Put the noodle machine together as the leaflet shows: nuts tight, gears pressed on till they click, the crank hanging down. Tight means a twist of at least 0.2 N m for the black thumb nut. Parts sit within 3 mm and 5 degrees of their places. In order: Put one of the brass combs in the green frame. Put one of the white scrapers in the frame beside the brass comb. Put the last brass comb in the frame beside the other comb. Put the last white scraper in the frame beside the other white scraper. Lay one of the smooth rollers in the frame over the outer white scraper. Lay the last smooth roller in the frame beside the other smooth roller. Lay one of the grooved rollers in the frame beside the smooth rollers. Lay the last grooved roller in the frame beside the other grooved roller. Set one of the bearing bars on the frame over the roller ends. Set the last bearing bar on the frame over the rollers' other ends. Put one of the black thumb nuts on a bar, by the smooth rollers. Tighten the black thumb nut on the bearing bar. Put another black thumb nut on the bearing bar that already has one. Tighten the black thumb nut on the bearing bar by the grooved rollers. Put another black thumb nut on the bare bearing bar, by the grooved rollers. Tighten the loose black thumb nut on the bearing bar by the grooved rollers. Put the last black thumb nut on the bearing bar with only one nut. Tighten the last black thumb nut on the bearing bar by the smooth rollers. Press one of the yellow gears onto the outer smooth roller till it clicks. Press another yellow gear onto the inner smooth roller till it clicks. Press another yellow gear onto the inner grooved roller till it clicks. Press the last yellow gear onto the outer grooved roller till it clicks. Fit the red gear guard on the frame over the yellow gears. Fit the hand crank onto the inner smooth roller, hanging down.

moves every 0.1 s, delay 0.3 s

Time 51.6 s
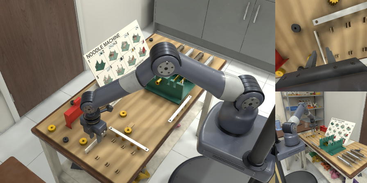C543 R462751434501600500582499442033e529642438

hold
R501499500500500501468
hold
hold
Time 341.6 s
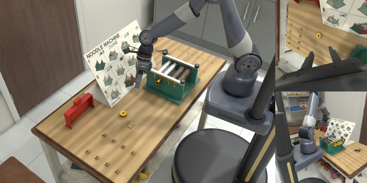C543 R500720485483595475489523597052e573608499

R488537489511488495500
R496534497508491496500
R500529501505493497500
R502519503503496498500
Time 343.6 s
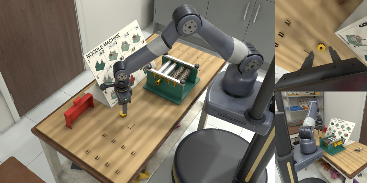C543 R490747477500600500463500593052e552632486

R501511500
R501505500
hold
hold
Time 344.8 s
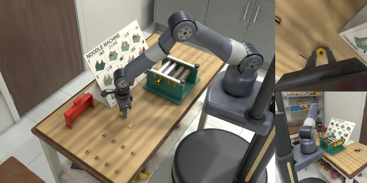C543 R490755477500600500462500593033e549636486

R501488500
R501487501
R501489501
R501493501
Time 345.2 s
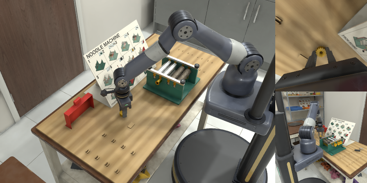C543 R490752477500600500462500593033e550635486

hold
R501499500
hold
R501497500500501501500
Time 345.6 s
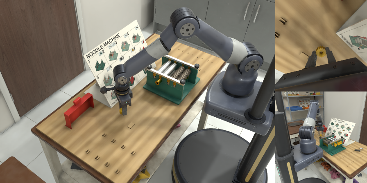C543 R490750477500600500462500593033e551633486

R501489500499505502500
R501478499496511502500
R500464499493518503500
R501454499491524504500
R505448502487531504500
R510449507484537503500
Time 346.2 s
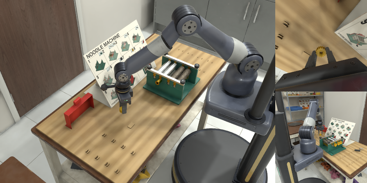C543 R490743477498600496474503596033e556627488

R520459516481540501500
R530474524479540499500
R537486530478539498500
R542494533478536496500
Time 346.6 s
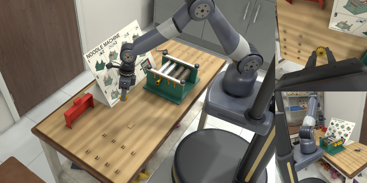C543 R493722479486597480522523595033e570611495

R543498533477533494500
R543499534476532492500
R543499534475531490500
R544499535474530489500
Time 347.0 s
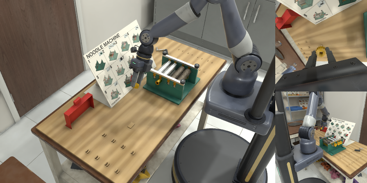C543 R509717491472588461569547555033e583603507

R545499535473529488500
R546500534471528486500
R545499533470526484500
R546498534469524482500
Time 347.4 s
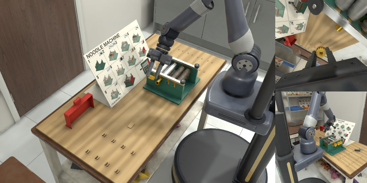C543 R528716507461574445589545498033e591601520

R547497536468522481500
R548498536467520480500
R547498536466517479500
R547498537465515478500
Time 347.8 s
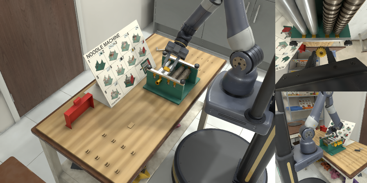C543 R548715521451555432585511448033e598606539

R545502537464513477500
R543508534464511476500
R535517527465508477500
R525525519469505479500
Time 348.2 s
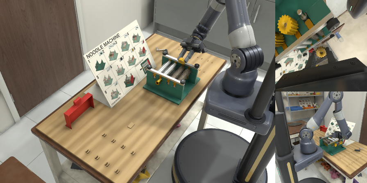C543 R569714537445532423563456436033e611617559

R515531512474502483500
R507530506480501487500
R502526501486500490500
R500521500490500493500
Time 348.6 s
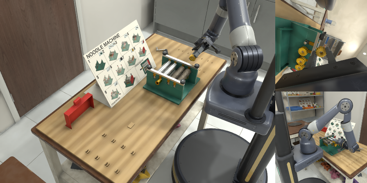C543 R582722548442510419536414464033e619637576

R500515499494500495500
R500509499496500497500
R500504499498500498500
hold
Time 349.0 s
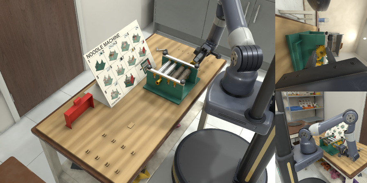C543 R583733549442500418524404483033e619650582

hold
hold
hold
R500500499
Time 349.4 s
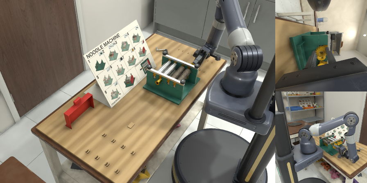C543 R583734549442500418521403485033e618651583

R499500499
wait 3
R499500497
R498500494
R497500493
R497499494
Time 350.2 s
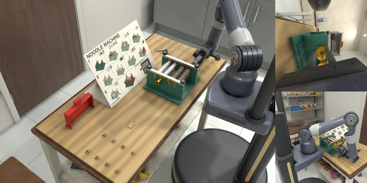C543 R583735549442500418521403485033e618651583

R497499496
R497499497
R499499498
R501499498
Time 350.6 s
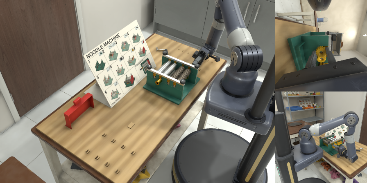C543 R581735546442500418521403485033e617651583

R501500498
R501501498
R500501499
R499501499
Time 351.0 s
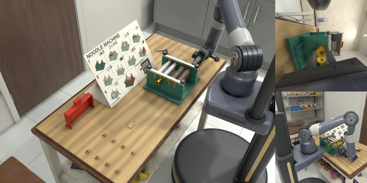C543 R581734546442500418521403485033e616651582

R499500499
R499499498
R498499498
R499499498
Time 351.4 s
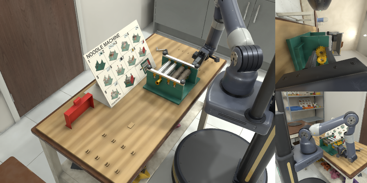C543 R581735546442500418521403485033e616651583

R500500498
R500500499
hold
hold
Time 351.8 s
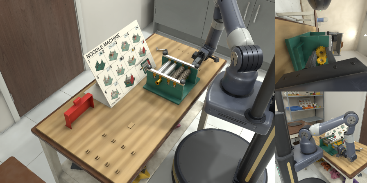C543 R580735545442500418521403485033e616651582

R499499498
R498499497
R498500496
R498500496
R497499495
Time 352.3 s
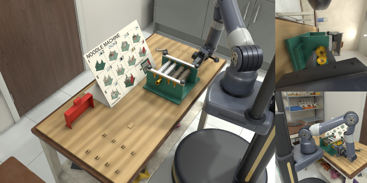C543 R580735545442500418521403485033e615651582

R497499495
hold
R498500495
hold
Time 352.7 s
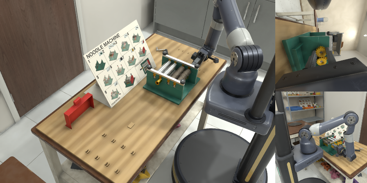C543 R579735543442500418521403485033e614651582

hold
R500500498
R501500500
R502500502
R503500502
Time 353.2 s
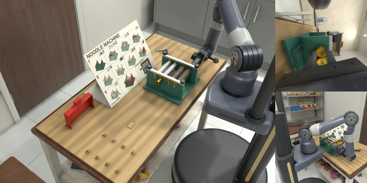C543 R579735543442499418522403485033e614651582

hold
hold
R501500501
R500500500501500500515
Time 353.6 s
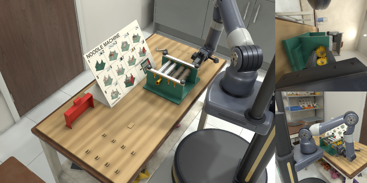C543 R579735543442499418522403485033e615651582

R500500500501500500511
hold
hold
R501500500
R505500507
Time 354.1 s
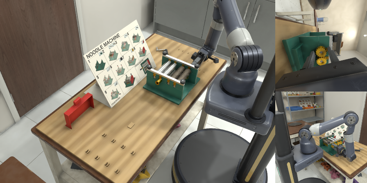C543 R579735544442500418522404485044e615651582

R510499514
R510494514502500501500
R507486509505500503500
R504474504510500505500
R500464501514499507518
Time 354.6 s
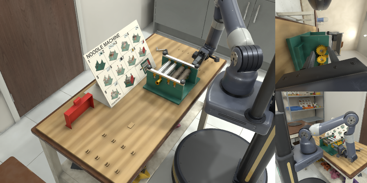C543 R582734548442500418522404484044e618650582

R490462496518498509500
R478466491523497512500
R464474486526495514500
R453484482528493514500
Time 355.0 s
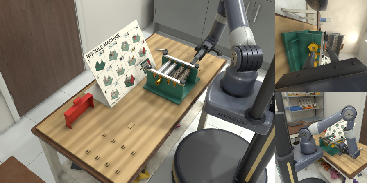C543 R583722549442509419530410469050e618632573

R448491479529492514500
R449495479527491513500
R451497481524491512500
R456498484520492510500
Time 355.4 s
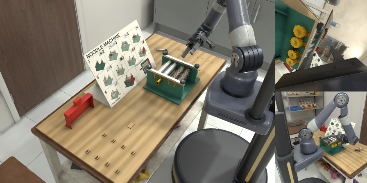C543 R566713543446531422549437440062e606615556

R466499489516493508500
R477499493512494505500
R488499497506497503500
R496500499
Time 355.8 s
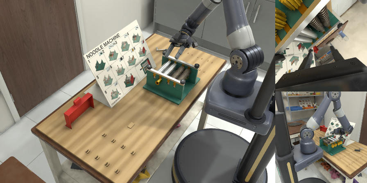C543 R545711535449548428566468432062e597609543

hold
hold
hold
hold
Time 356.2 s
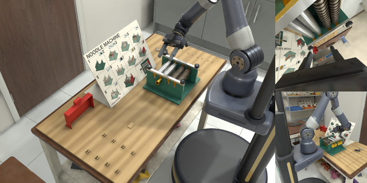C543 R541711534451552430570476433062e595608541

hold
R501500501
hold
R501499500
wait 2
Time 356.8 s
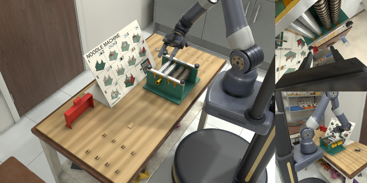C543 R541712535450552430570476432062e596608541

B500504500
B502514500
B503528500
B505542500
B506552500
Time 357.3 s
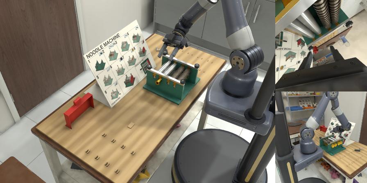C543 R540711533450552430570476433062e594608539

B506557500
B506557500
B506553500
B505544500
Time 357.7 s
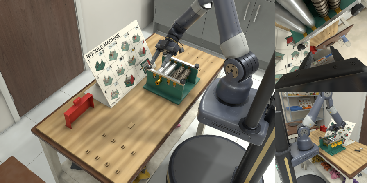C543 R527711515450552430570476433062e582608521

B504532500
B502518500
hold
R502499502500500500500
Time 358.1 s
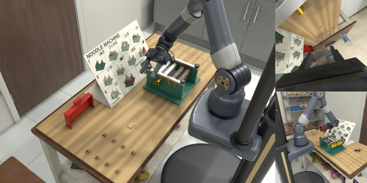C543 R516711499450552430570476432062e570608505

hold
R500500499
hold
hold
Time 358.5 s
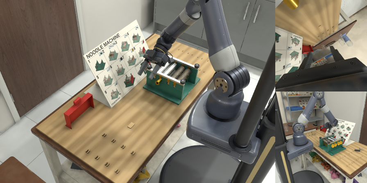C543 R515711498450552430570476432062e570608504

hold
R492500497506497502500
R481501493512493505500
R470503489519487508500
R462505487524483509500
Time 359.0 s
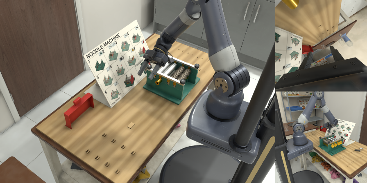C543 R515712498451553431570477432062e569608503

R455504486528479510500
R451504485529475510500
R450504484529473509500
R452505484528472507500
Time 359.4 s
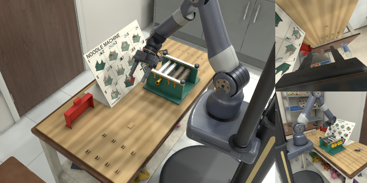C543 R500713493458568439584505446062e562606494

R453503483526471505500
R452502482524470503500
R452503482523469502500
R452504483522468500500
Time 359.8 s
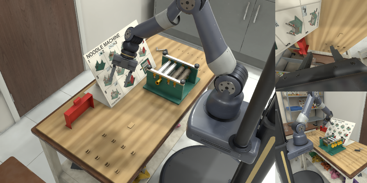C543 R476716486473588460596529500062e551610483

R454504485520468498500
R457503487518470497500
R465502490514475496500
R472501492511479496500
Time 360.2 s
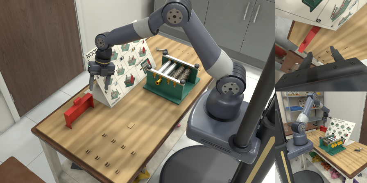C543 R457717479486597479585522548062e535621474

R479500494507485497500
R485499495505489498500
R491499497503493499500
R495500498502496499500
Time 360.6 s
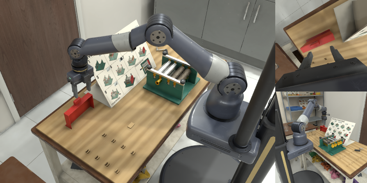C543 R442719475498600496563505578062e523636469

hold
hold
hold
hold
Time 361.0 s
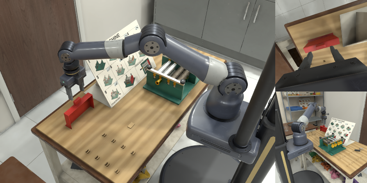C543 R438719473501600500555499584062e520642467

hold
R501498501
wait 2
R502499500
hold
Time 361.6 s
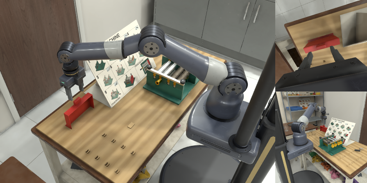C543 R438718474500600500555500584062e520641467

hold
R501506500
R501514500
R501520500
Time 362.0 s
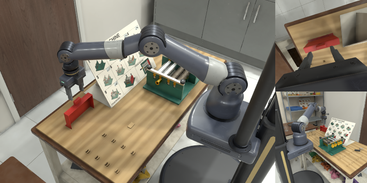C543 R438718474500600500555500584062e520641467

R500521501
R501517501
R501511500
R502506500
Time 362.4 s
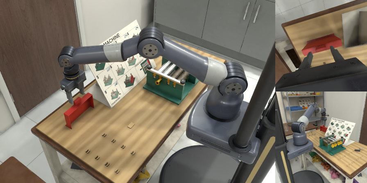C543 R438727474501600500555500584062e519645467

hold
hold
R501498500500500501460
R501498500500500501460
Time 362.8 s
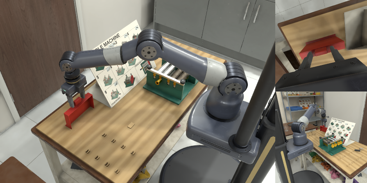C543 R438730474500600500555500584062e518646467

R501499500500500500460
R501499501500500500460
R501499501500500500460
hold
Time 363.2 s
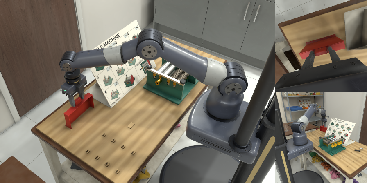C543 R438730474500600500555500584040e518645467

R501498500
R501493500
R501488500
R501486500
R501487501
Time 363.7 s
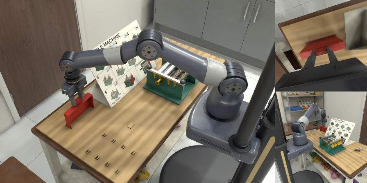C543 R438730474500600500555500584040e518645467

R501491501
hold
hold
R501490500500502500500
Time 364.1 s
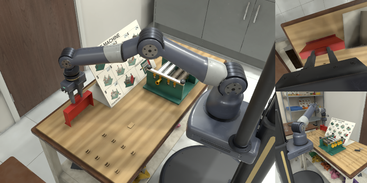C543 R438724474500600500555500584040e519643467

R501478501500504500500
R501464501500506500500
R502455501500508500500
R507448504500511501500
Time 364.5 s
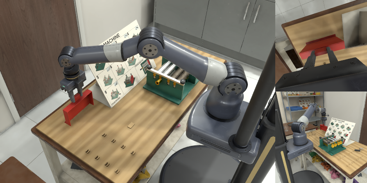C543 R437722474500600500557500582040e520642467

R516447510500514500500
R528456518499515500500
R538468525499516500500
R547479529500515500500
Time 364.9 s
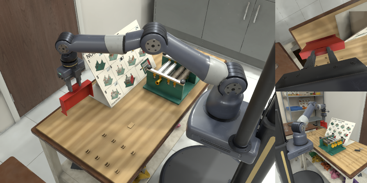C543 R439702475500600500568500574040e525633468

R552488531500514499500
R554492533500514499500
R553493533500514500500
R554493532500514500500
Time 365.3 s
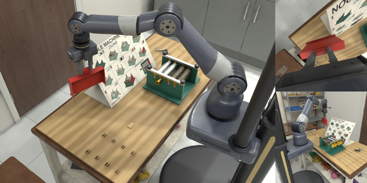C543 R456690486499600500583501556040e541615472

R554493531500514499500
R553494532501514499500
R552494532501514500500
R550494533500514500500
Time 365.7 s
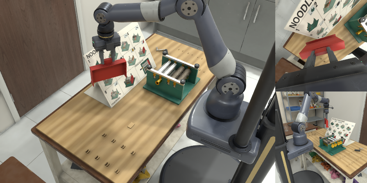C543 R479688499499600499593501537040e559603475

R550494534500513499500
R551494534500513499500
R551494534500514500500
R550494533500514500500
